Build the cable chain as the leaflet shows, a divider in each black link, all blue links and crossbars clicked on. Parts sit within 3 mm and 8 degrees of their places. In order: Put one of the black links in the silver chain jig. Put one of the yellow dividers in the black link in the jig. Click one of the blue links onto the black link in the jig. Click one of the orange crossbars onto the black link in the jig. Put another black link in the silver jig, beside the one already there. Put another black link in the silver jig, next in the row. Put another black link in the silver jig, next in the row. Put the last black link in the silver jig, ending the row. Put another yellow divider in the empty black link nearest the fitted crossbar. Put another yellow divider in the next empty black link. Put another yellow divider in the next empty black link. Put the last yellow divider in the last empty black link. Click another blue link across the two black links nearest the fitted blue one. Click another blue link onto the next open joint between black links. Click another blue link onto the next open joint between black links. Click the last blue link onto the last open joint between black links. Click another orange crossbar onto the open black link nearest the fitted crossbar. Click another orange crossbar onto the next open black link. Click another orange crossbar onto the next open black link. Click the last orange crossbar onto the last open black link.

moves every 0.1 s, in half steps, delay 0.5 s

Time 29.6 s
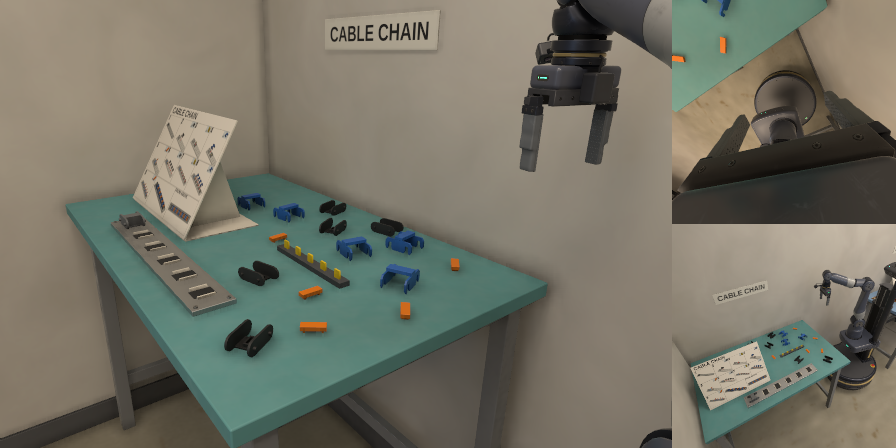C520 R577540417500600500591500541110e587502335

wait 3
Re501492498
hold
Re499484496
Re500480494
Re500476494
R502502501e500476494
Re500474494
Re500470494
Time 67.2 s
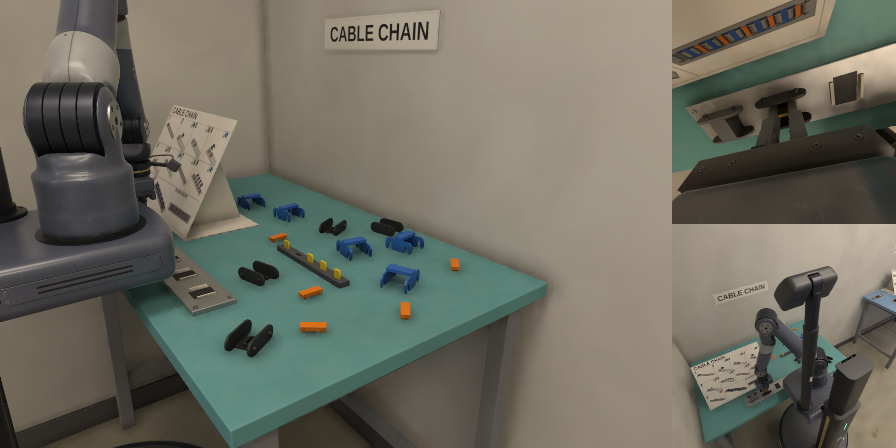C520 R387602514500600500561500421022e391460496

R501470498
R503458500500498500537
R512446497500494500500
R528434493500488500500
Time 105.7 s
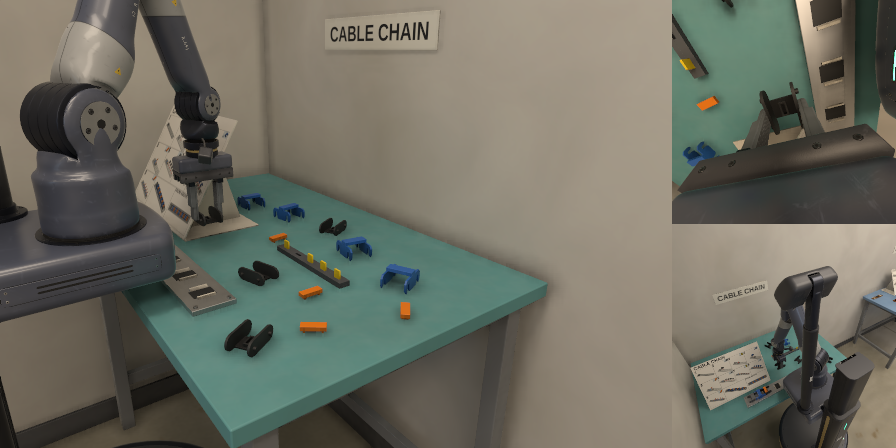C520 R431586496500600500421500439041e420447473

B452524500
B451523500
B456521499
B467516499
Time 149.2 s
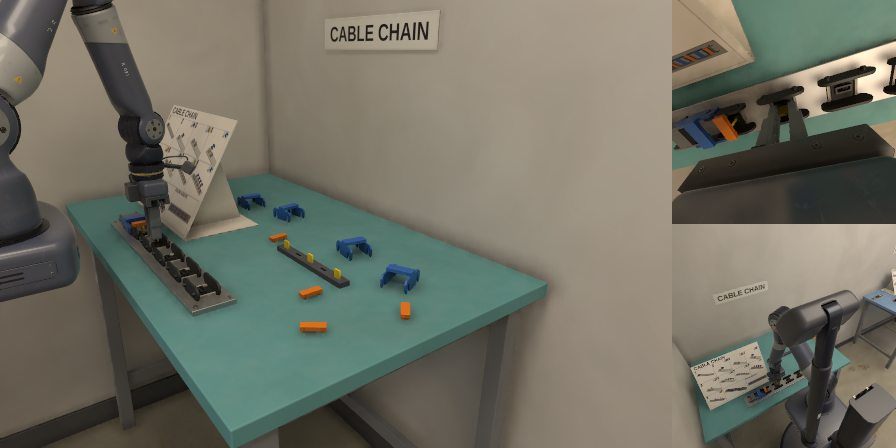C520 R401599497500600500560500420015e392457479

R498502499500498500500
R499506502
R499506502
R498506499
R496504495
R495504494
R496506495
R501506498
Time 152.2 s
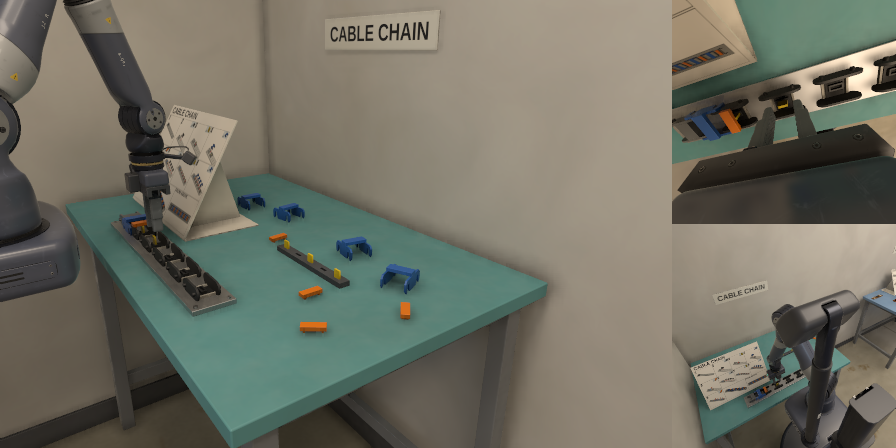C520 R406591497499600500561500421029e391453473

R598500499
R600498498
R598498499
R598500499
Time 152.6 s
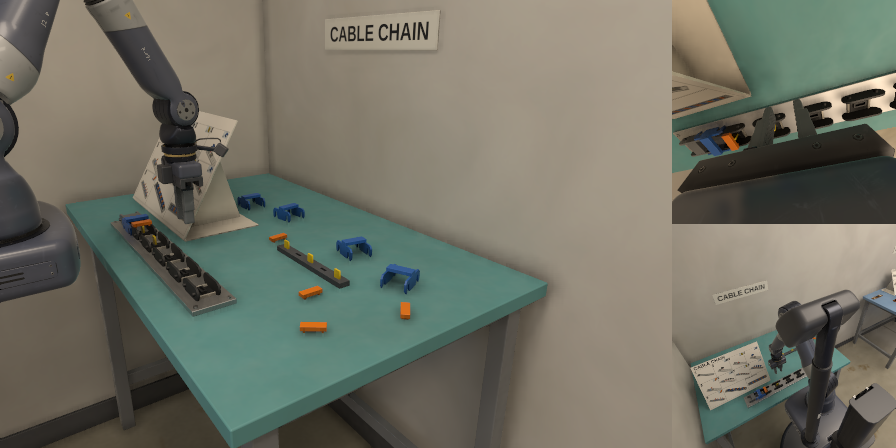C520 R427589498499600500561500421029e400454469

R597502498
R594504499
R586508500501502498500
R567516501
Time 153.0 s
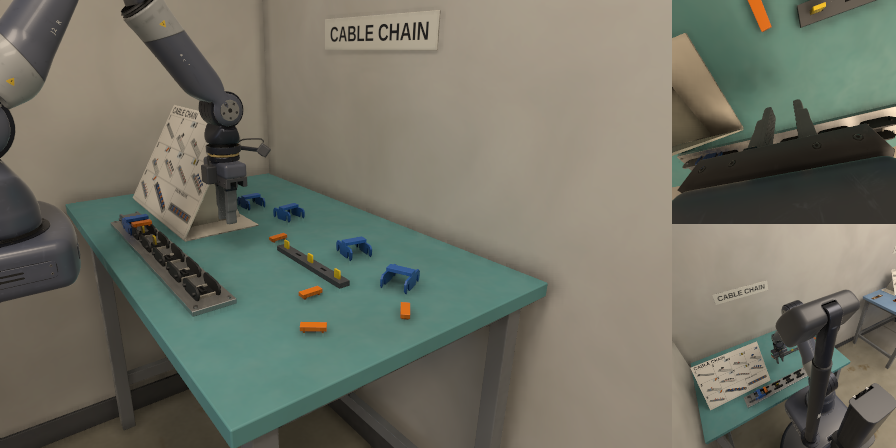C520 R447589498499600500561500421029e411460467

R541522499
R518520499
R506516499
R498510499
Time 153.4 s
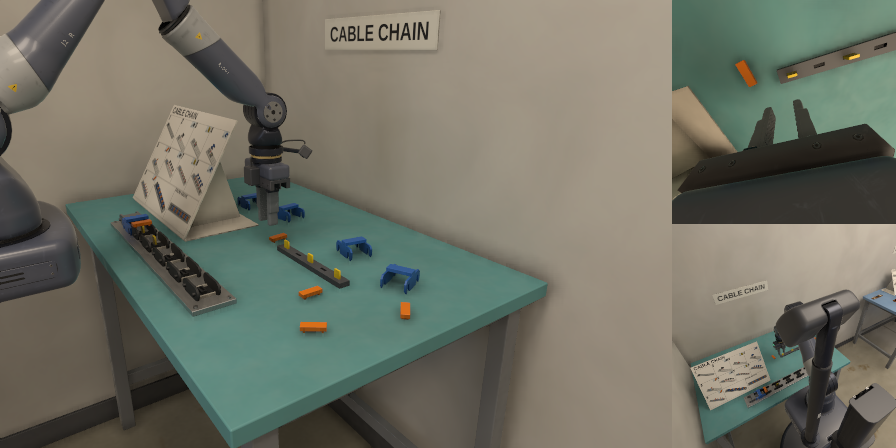C520 R469591498499600500560501420029e421468467

R498504499
hold
hold
hold
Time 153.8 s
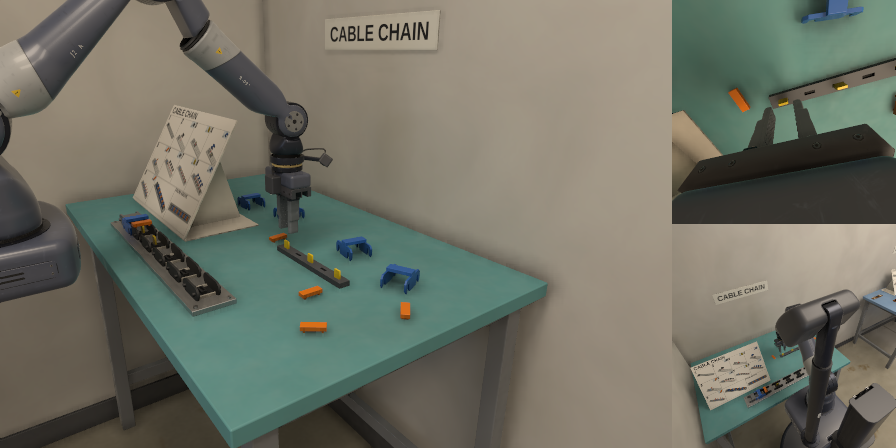C520 R473596498499600500561500420029e426473467

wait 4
R498498499
hold
hold
R494510498
R491524498500498500500
R493530500
R497526500
R498520499
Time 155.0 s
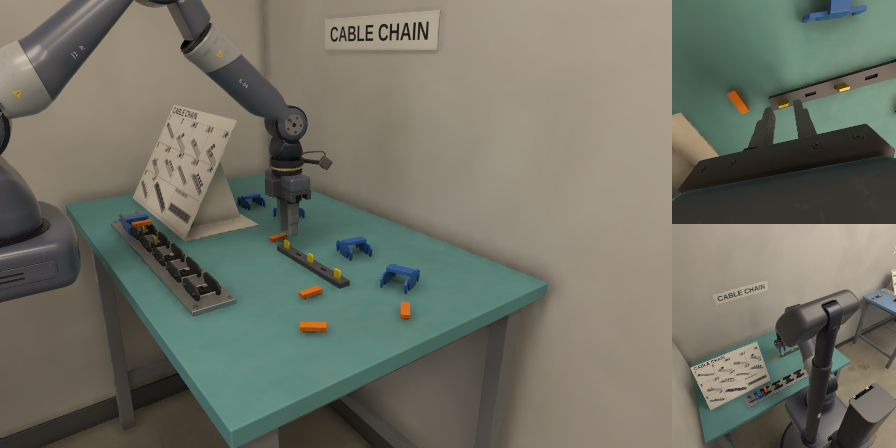C520 R473596499500600500560500420029e426473468

R500514497
hold
R500502500
R498500499500500500471
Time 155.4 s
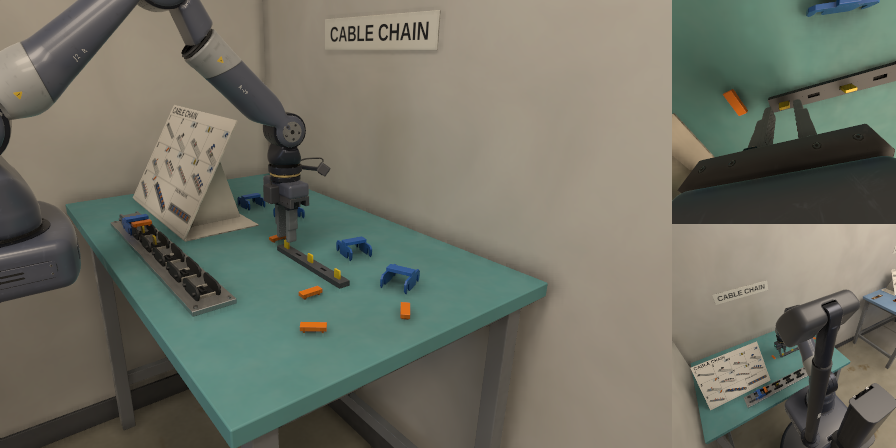C520 R472601499499600500561500421029e428477469

R498498499
hold
hold
hold
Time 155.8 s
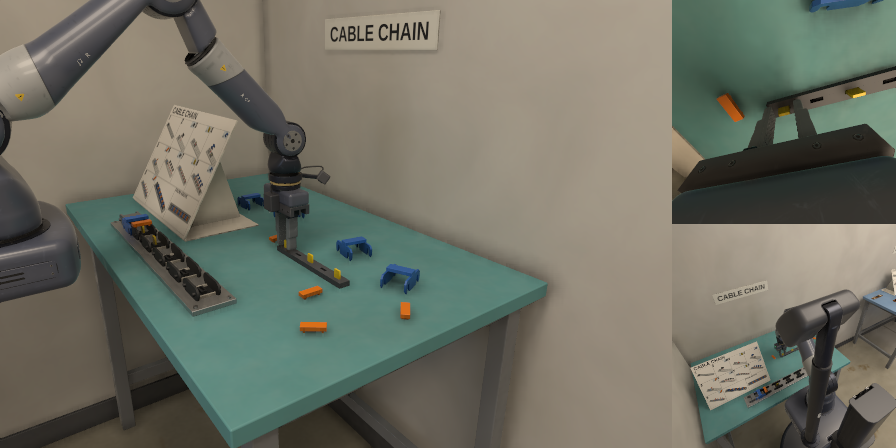C520 R472604499499600500561500421029e429478470

hold
hold
R498490499
R498478499
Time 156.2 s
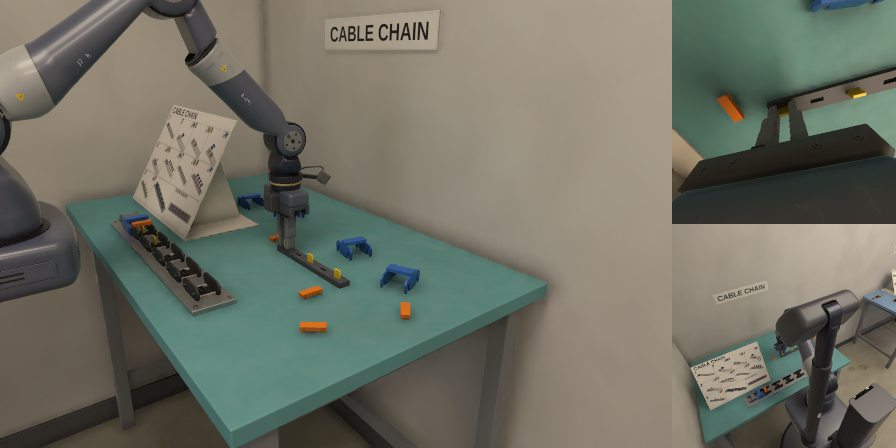C520 R472604499499600500561500421015e429478470

R498466499
R497456498
R488450493
R471446488
R443456482
R421470475
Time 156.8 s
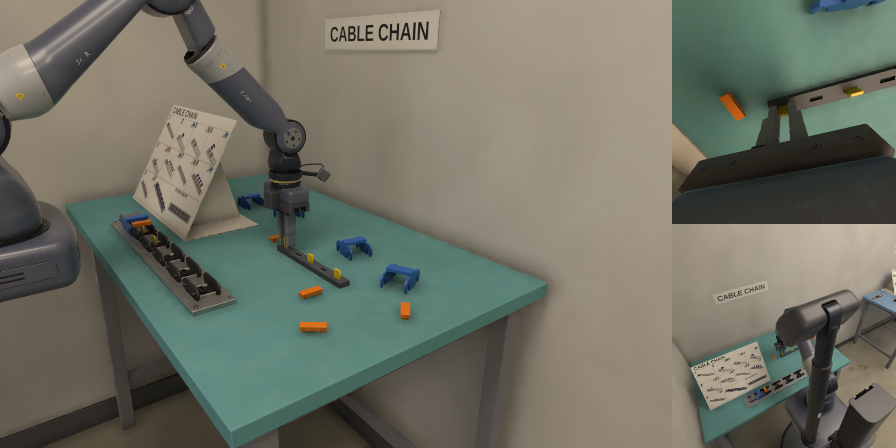C520 R472601499499600500561500421015e427475469

R407484470
R406494469
R403498469
R405498470
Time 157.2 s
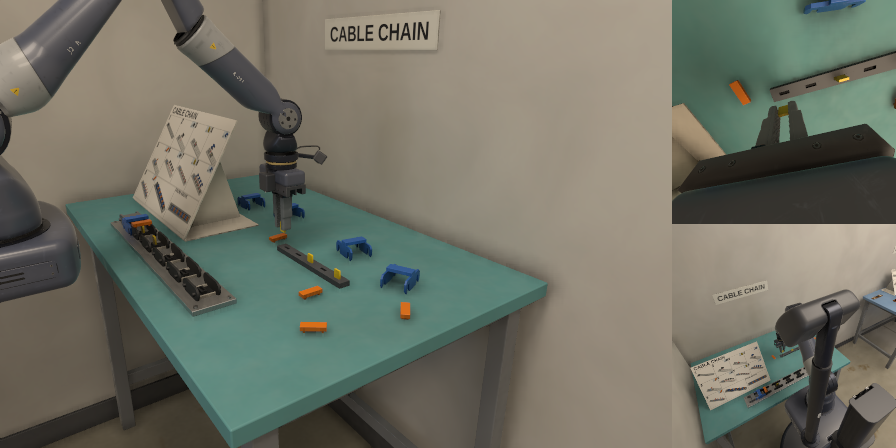C520 R468590497500600500561500421015e420466465

R403498469
R404500467500502500500
R407504470
R415510473
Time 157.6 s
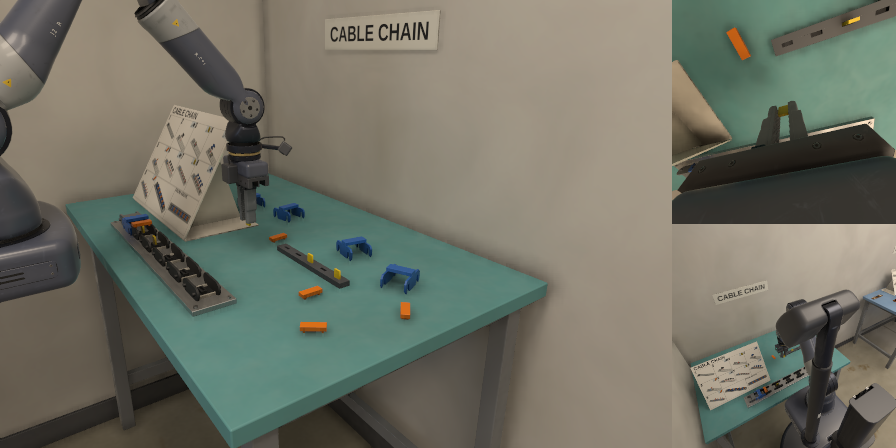C520 R448587491500600500561500421015e410457463

R436520479
R457530485
R479536491
R494532498
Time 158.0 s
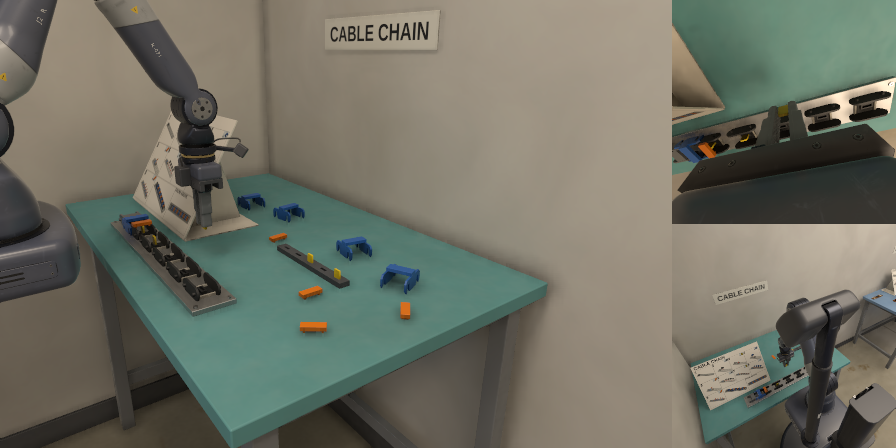C520 R427587484500600500561500420015e400451461

R498526499
R500520500
R500512500
R501506498
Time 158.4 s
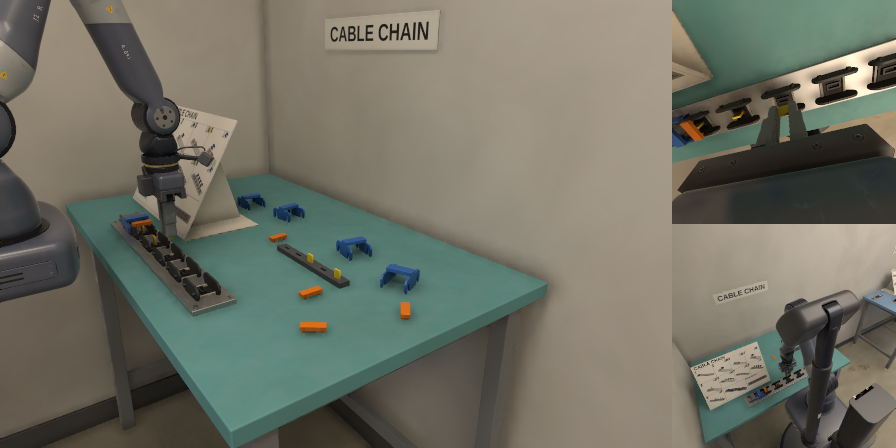C520 R414592480500600500560500420015e400452465

hold
hold
hold
hold
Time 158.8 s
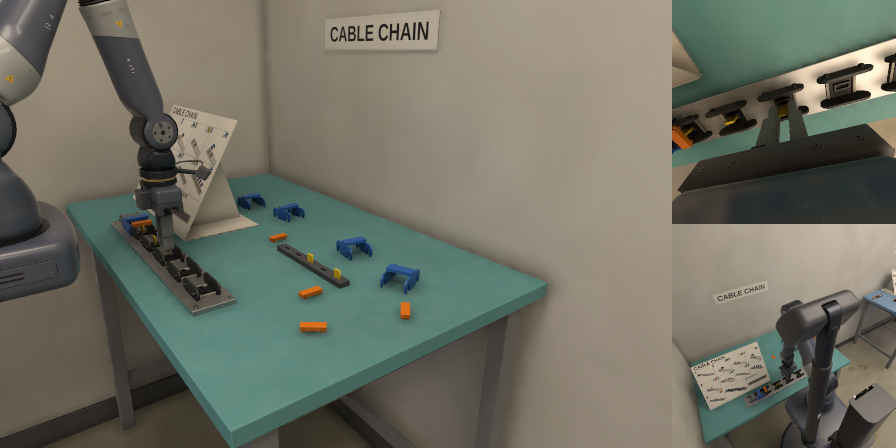C520 R414598480500600500560500420015e404456469

R498500499
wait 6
R503504500
R503508500500498500500
R502506501
R500504500
R497504498
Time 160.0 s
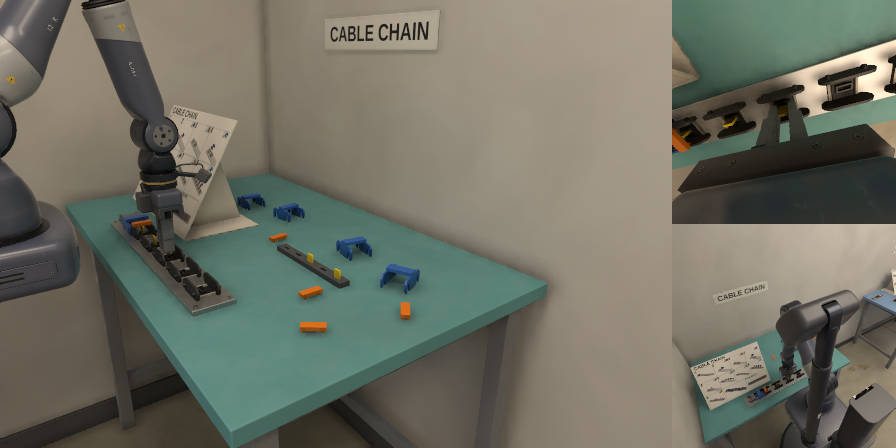C520 R414599480500600500561500420015e404456469

R495504494
R496506495
R500508500
R502506501
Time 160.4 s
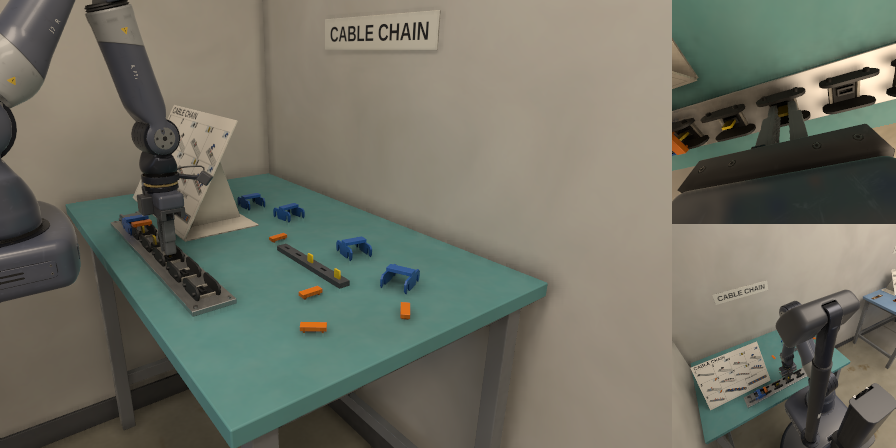C520 R414600480500600500561500421015e405458470

R500504500
hold
hold
R501500498
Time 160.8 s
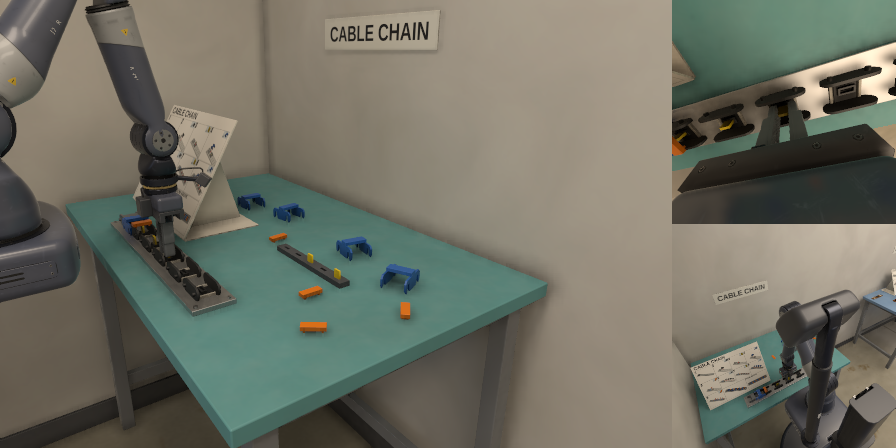C520 R414601480500600500561500421015e406459471

R501498498500500500514
hold
hold
hold
R498498499
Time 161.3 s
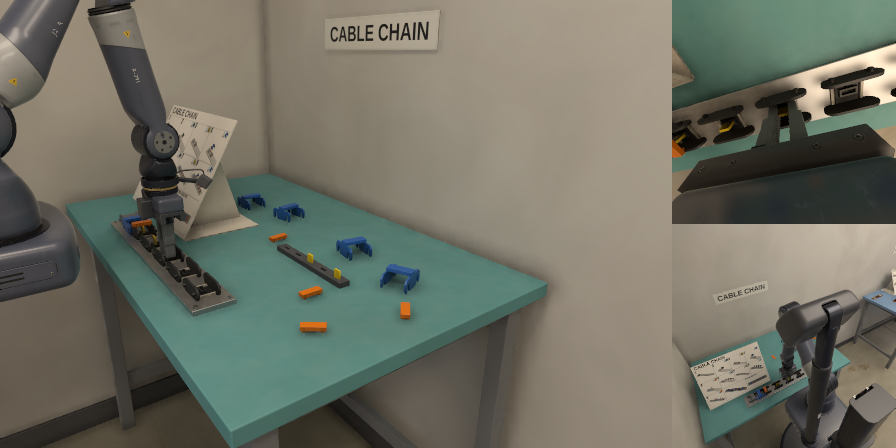C520 R414602480500600500561500421015e406459471

R498490499
R498482499
R500472497
R504464498
R516460499
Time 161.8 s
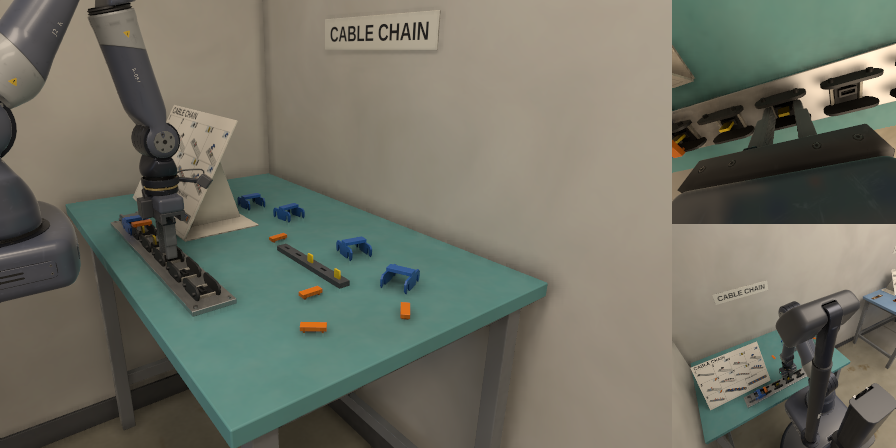C520 R414601480500600500561500421029e406459471

R533462500
R560472498
R582484497
R597492498
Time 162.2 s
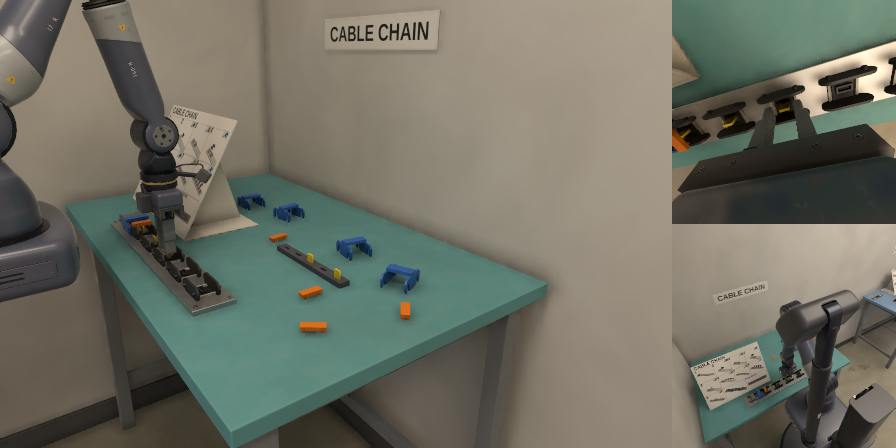C520 R414597480500600500561500421029e402454466

R600496498
R600498498
R600500498
R600500498
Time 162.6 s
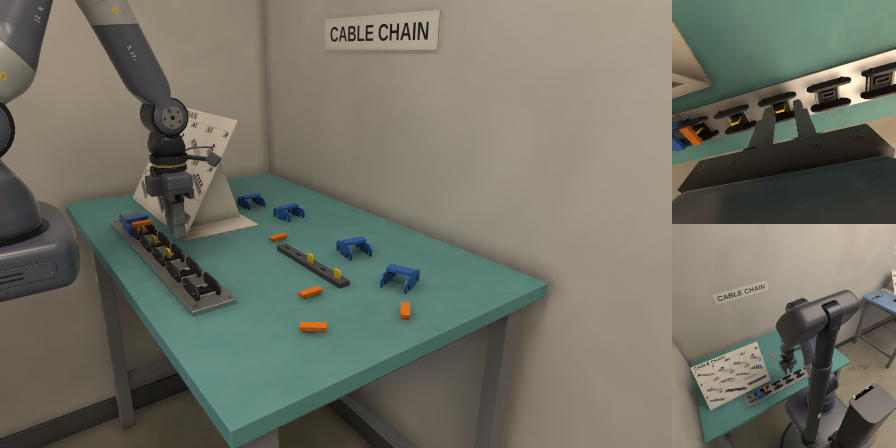C520 R424590480500600500561500421029e403452460

R601500499
R598500499
R600500498
R595504497501502498500
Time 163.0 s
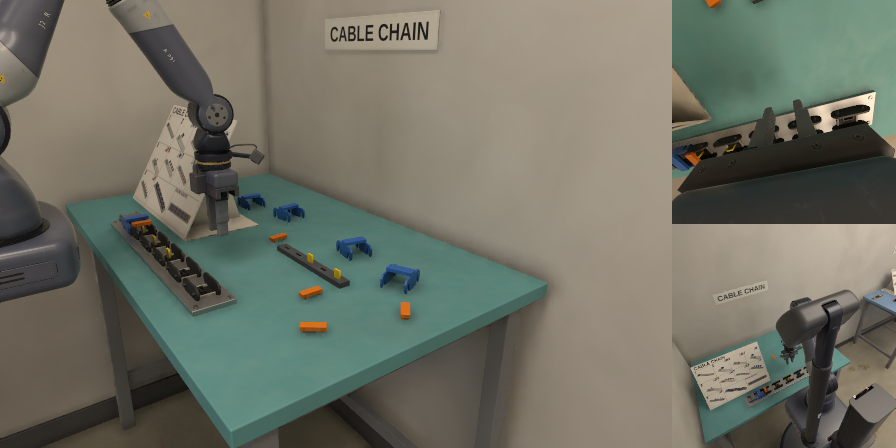C520 R449589480499600500561500421029e413457458

R588508499
R566516500
R541522499
R521522499
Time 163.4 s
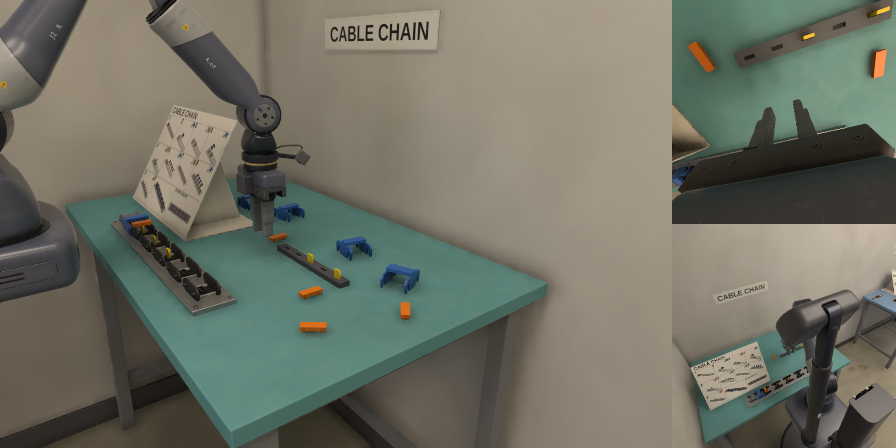C520 R468589480499600500561500421029e423465457

R504516498
R498508499
R498504499
hold
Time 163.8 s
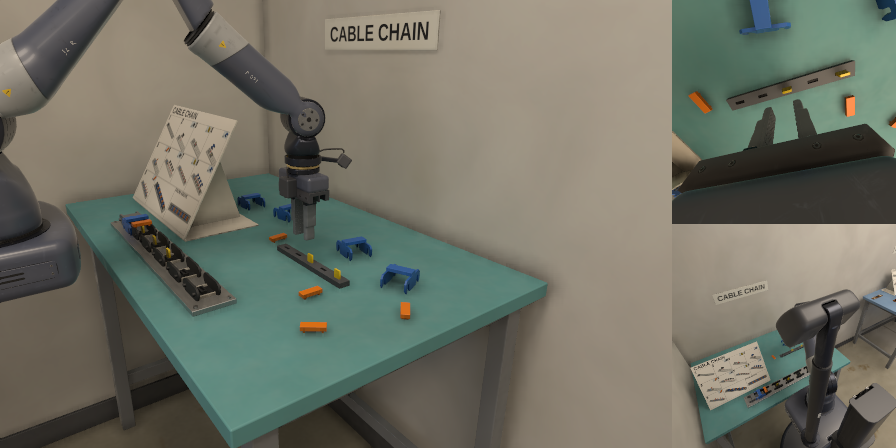C520 R485592480499600500561501420029e432474457

hold
hold
hold
hold
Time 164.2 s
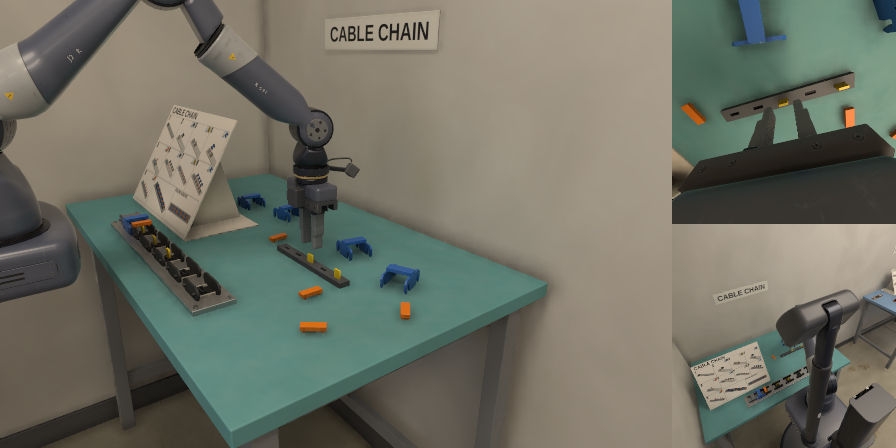C520 R487596480500600500561500420029e433476457

R496512499
R494524501
R494528501
R497526500
R498520499
R498512499
R498506499
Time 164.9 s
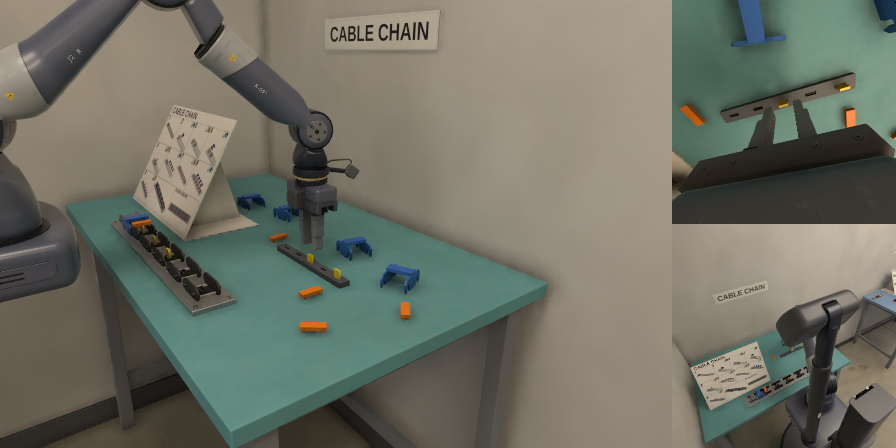C520 R487598480500600500561500420029e434477458

hold
hold
R500498497500500500471
hold
